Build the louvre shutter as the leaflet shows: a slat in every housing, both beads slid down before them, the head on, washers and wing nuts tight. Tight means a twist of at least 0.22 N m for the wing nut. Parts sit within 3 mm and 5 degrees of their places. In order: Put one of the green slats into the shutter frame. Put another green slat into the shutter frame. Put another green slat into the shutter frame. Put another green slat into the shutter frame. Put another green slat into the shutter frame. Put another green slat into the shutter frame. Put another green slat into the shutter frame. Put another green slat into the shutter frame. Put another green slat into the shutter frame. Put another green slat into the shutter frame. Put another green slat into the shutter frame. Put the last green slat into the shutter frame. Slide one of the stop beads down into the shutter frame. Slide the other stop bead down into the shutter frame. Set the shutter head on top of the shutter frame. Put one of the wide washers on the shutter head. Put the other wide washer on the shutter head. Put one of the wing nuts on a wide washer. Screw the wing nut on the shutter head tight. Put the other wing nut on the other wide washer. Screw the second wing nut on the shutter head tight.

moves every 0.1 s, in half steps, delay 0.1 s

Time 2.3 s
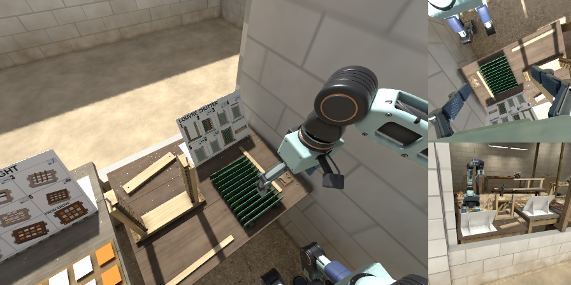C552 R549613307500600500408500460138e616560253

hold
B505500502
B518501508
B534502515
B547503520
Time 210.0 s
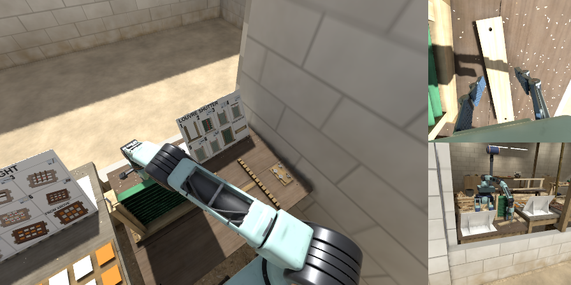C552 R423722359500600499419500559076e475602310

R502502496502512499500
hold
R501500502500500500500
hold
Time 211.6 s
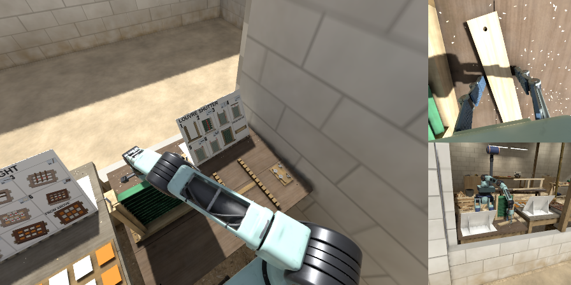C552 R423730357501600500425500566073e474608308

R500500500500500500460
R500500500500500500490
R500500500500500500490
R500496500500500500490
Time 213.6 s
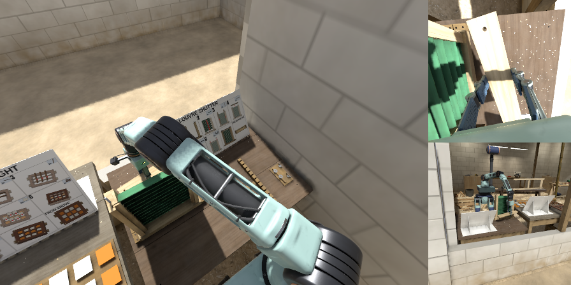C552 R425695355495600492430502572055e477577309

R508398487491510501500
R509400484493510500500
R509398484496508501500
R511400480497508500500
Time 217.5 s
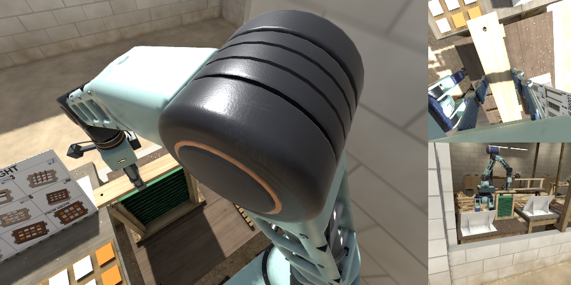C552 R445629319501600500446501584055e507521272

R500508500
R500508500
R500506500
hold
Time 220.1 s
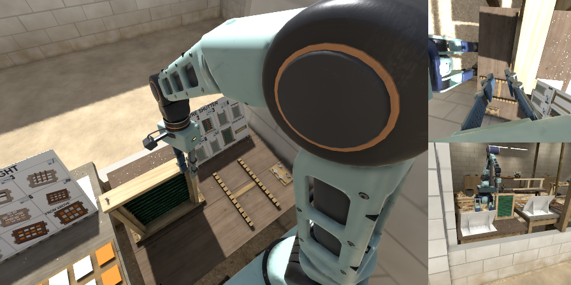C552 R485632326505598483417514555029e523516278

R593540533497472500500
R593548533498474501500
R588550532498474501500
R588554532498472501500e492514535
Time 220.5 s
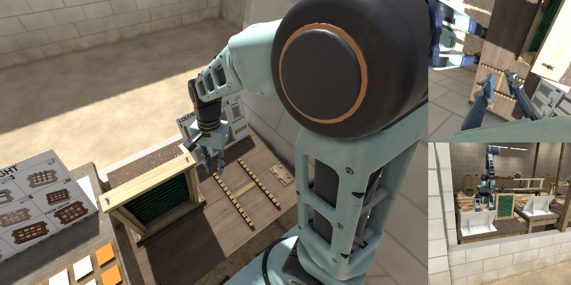C552 R505641333508598481408515536029e525517284

R583556535501474502500
R583560535502474503500
R583560535502476503500
R582562533502476503500
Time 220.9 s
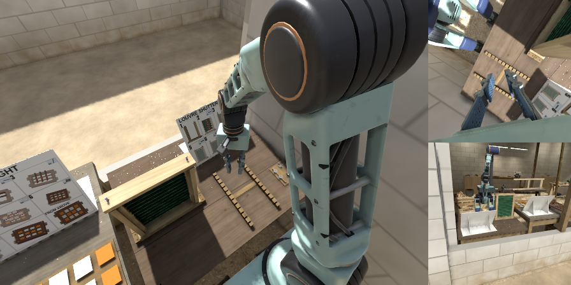C552 R524653340510598483402513517029e525520293

R578564536505476504500
R574564536505476504500
R576568535503476505500
R573568535505478507500
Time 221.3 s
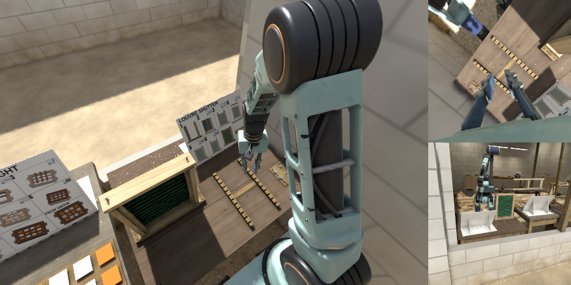C552 R542667347510599486400510499029e528526307

R574568536506478505500
R576568535506478505500
R574568536506478505500
R574568536506478505500
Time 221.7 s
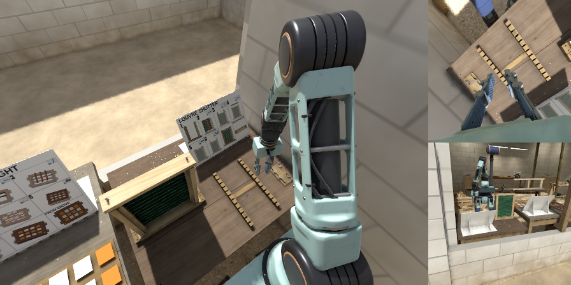C552 R560684355507599491402505481029e543539325

R574568536506476505500
R574568536506476505500
R574568536506478505500
R574568536505478507500
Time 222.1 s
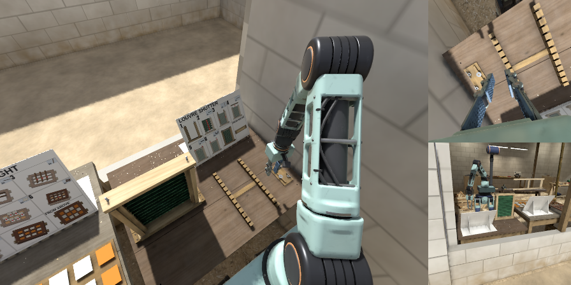C552 R575697362505600495406503466029e556548332

R571568536505478507500
R566570532506480505500
R558572528505484504500
R537566518504490502500
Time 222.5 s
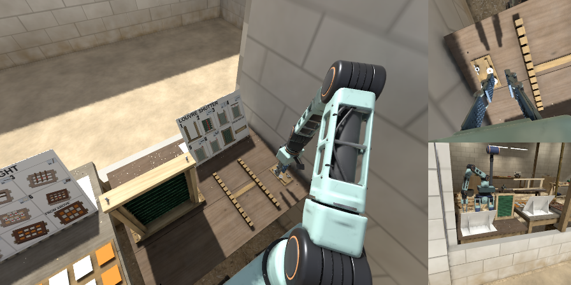C552 R590712369501600498413500451029e575563337

R516554509
R504530502503498500500
hold
R500500500502500499500
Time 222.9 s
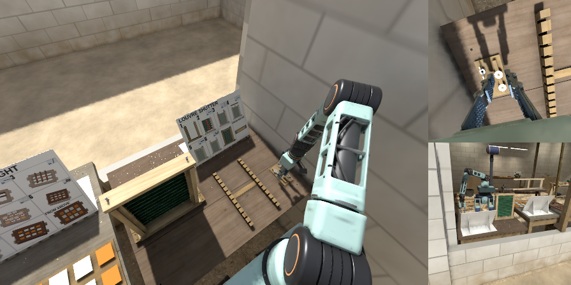C552 R596724371499600499415499447029e582574339

hold
hold
R500508503
R501518504502498499500
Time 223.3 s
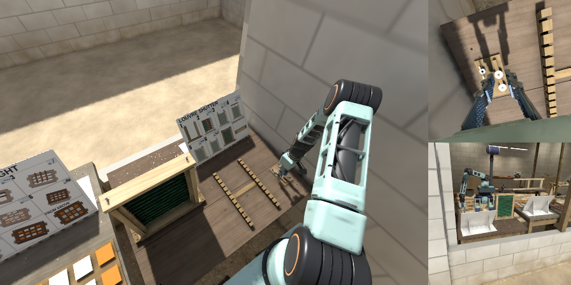C552 R596724371500600500415500447029e582574339

R500522503
R500518500
R500510500
hold
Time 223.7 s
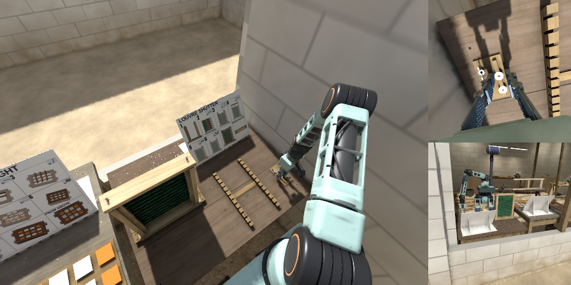C552 R596728372500600500416501446029e582578340

hold
R500500500500500500490
hold
hold
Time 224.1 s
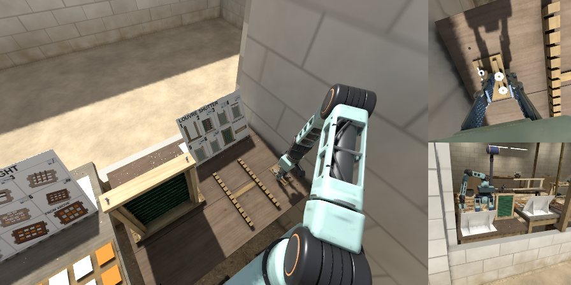C552 R596728372501600501416501446028e582578340

hold
R500490500
R500474500500500500497
R501462502
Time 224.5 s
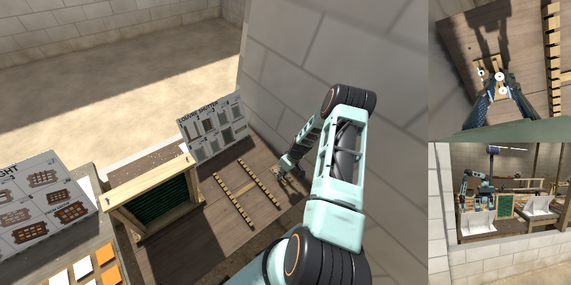C552 R596728372500600500416501446021e582577340

R500460500
R500470500
R500486500
hold
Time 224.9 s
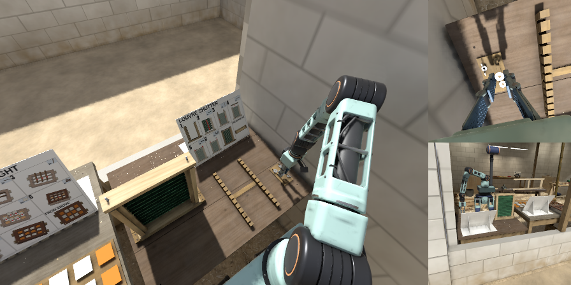C552 R596720372501600501416501446021e581570338

hold
hold
R475478496
R448456492
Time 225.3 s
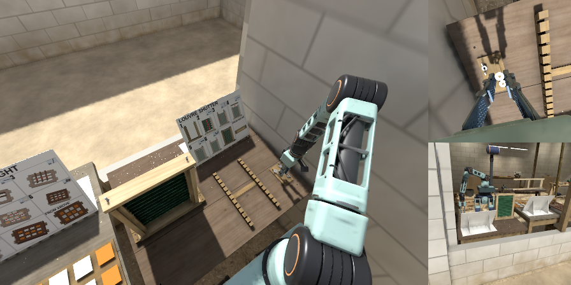C552 R596720372500600501416501446021e581570338

R433440491499500498500
R430440488
R426434488
R426434485498500501500
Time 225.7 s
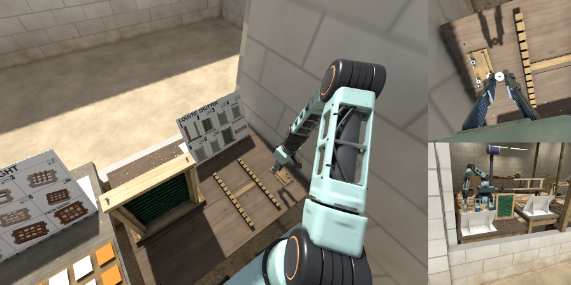C552 R583708370501600501416501446021e571558336

R424432485
R422432486
R419430486
R420430483
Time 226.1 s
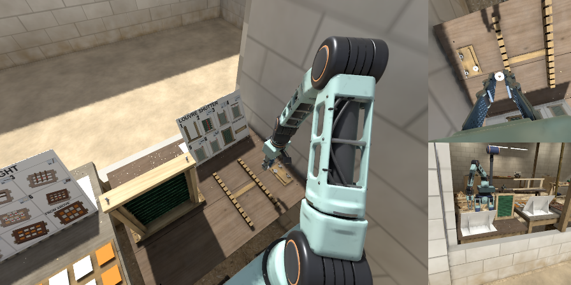C552 R566693368501600501416501446021e558545330

R421430484
R420430483496498501500
R421430482
R424432482
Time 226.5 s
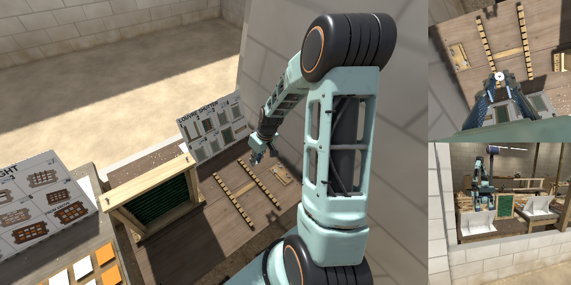C552 R548678364501600500416500445021e546533319

R421430482
R420432480
R422432479
R422432479
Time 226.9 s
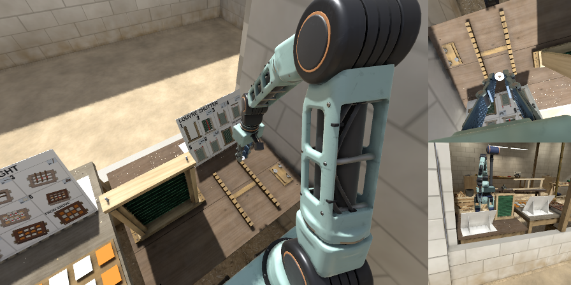C552 R531663361500600499416500445021e538525307

R421432477
R421432474
R422432472
R422432472500500500500
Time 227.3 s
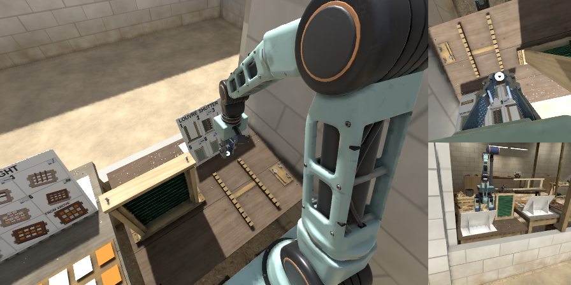C552 R514648356500600499416500445021e534519295

R423434470
R422432472
R422434469
R422434469
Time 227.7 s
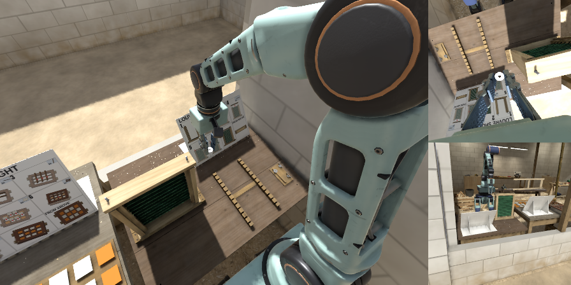C552 R497633350500600499416500445021e533516286

R426438471
R434446475
R456476482
R479506490
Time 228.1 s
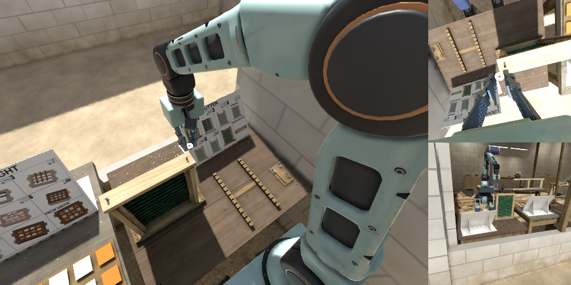C552 R481619344500600499416500445021e531515282

R492514499
R498506501
R500500500501502502500
hold
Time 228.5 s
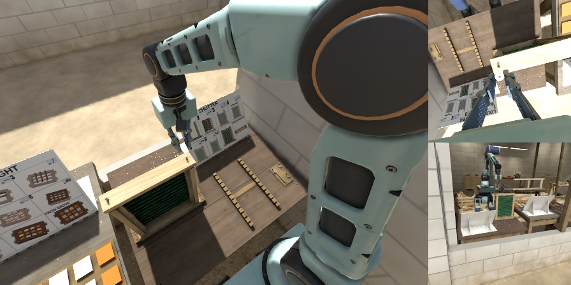C552 R478620343500600499416499445021e530515283

hold
R503522498
R505542494
R507548493503498500500
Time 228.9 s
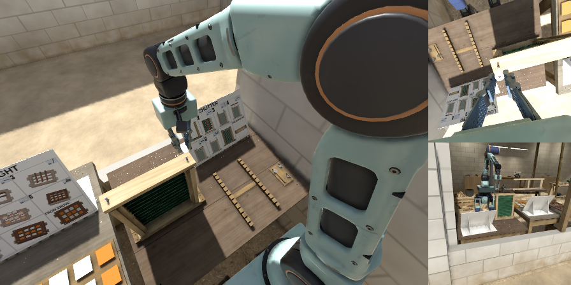C552 R478622342500600499416499446021e530515283

R505542494
R504532495
R502524499
R500512500
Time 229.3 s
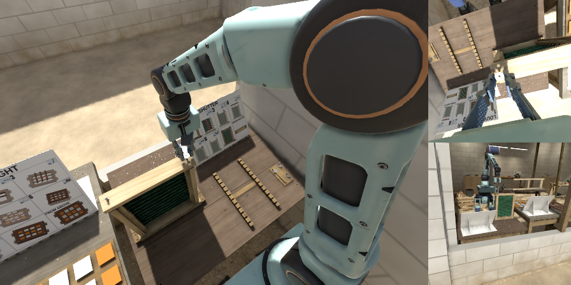C552 R479631341500600500416500445021e529516284

R500504500
R500500500
hold
hold
R500506500
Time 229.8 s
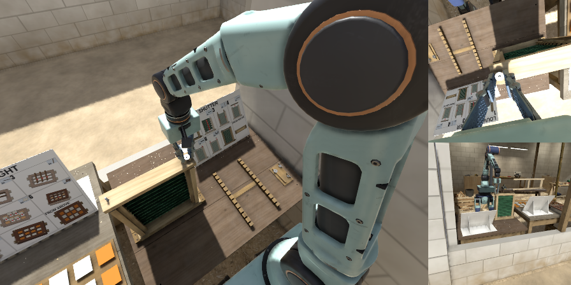C552 R479633341500600500416500445021e528516285

R500512500
R500512500
R500510500500500500508
R500506500
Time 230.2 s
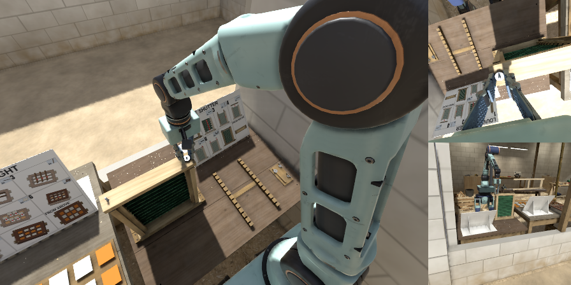C552 R479635341500600500416500445021e527517286

hold
hold
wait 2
R509472499
R523444498
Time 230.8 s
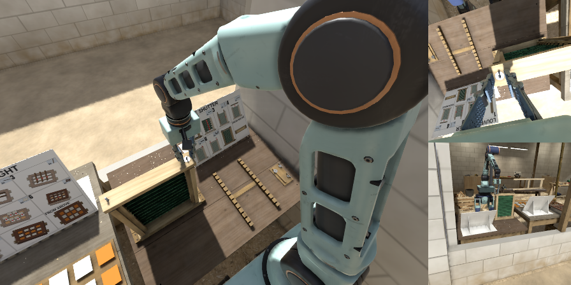C552 R479635341500600500416500445029e527517286

R557454502500500500500
R587488505499500498500
R595522514
R593546521
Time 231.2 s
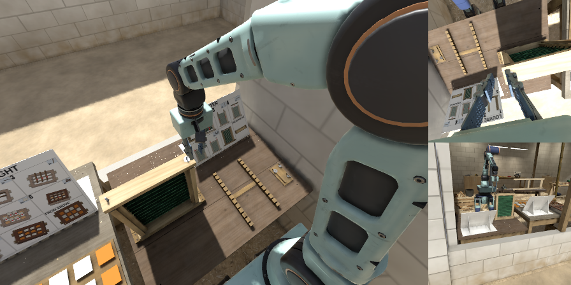C552 R491627341500600500416500445030e535513280

R583558525
R581564529499500498500
R579566530
R579568533
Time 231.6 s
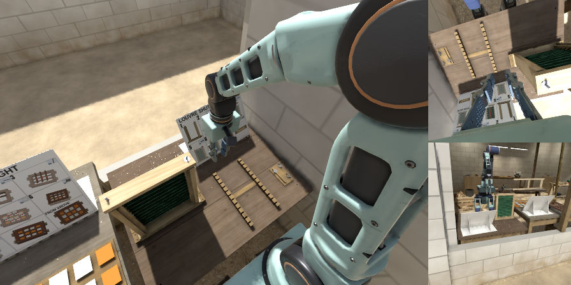C552 R509639346500600499416500445030e537514284

R578568531
R573566532
R573570532
R574572533
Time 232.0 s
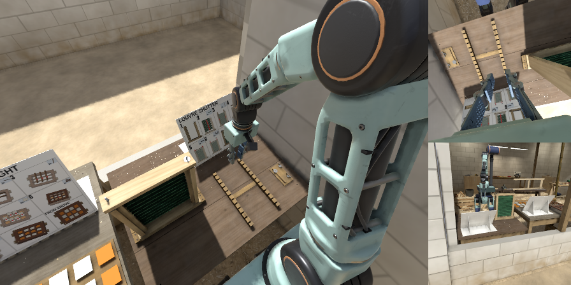C552 R526654352500600499416500445030e538518296

R572570533
R571568531
R572568533
R572570533
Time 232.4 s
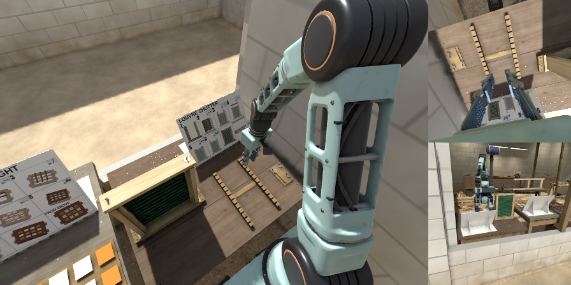C552 R543669359500600499416500445030e542527311

R569570532
R570570534
R573570535
R572570533
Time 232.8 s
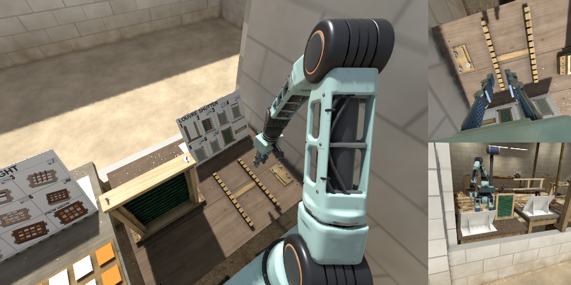C552 R558685366501600499416500445030e552538325

R569570532
R572572533503502500500e547568540
R573570535
R572570533
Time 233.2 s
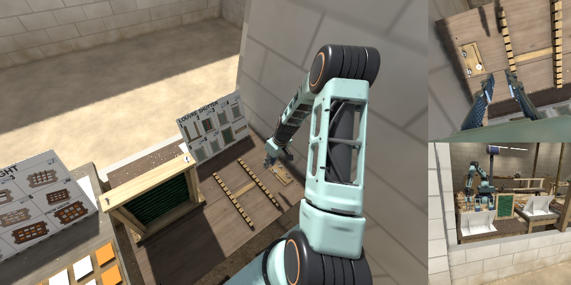C552 R574701373500600499416500445030e563553335

R562572530
R554574526
R536566516
R517556507
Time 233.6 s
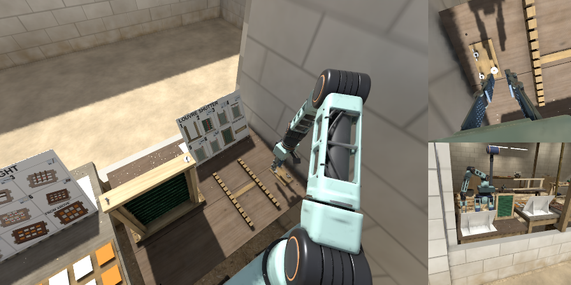C552 R588716379500600499416500446030e573570341

R502530503
hold
hold
R499500498
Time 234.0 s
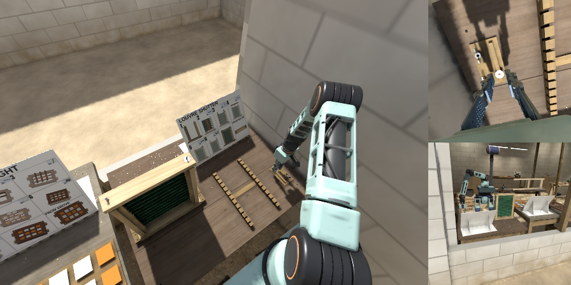C552 R591724380500600500416500446030e575577342

hold
R498508501
R500516503
R498520501
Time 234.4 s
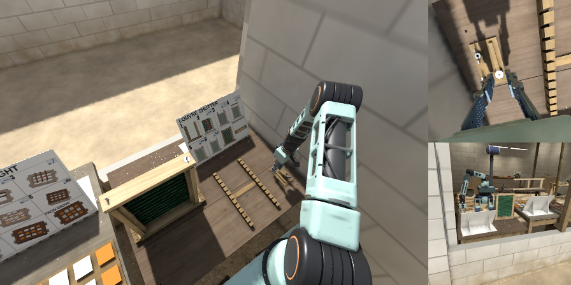C552 R591724380501600500416501446030e575577343

R500518500
R500512500
hold
hold
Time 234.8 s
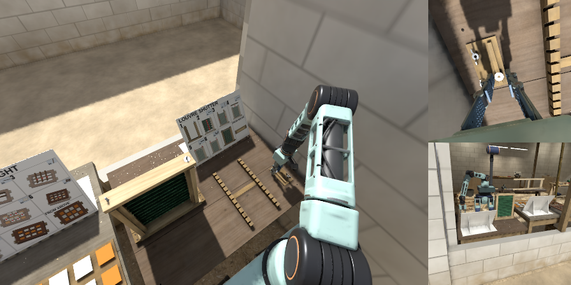C552 R591728381501600500416501446030e575581343

R500500500500500500489
hold
hold
hold
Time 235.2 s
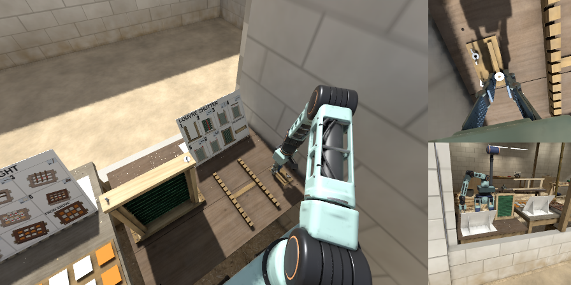C552 R591728381501600500416501446022e575581343

R500496500
R500482500
R500466500
R500460500
